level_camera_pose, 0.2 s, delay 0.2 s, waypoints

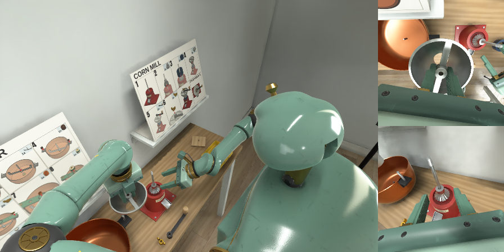R -99 788 556, -86 50 1, 1 0 100, 53. L -199 672 412, 0 100 1, 75 0 66, 22. Base. Camera 954, 0 66 75, 100 0 0
R475697389414550501501500600053 L450668353500600501575500566022 B500500500

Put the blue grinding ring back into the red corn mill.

R483698398413550502502500600067 L450668353499600500576500565000
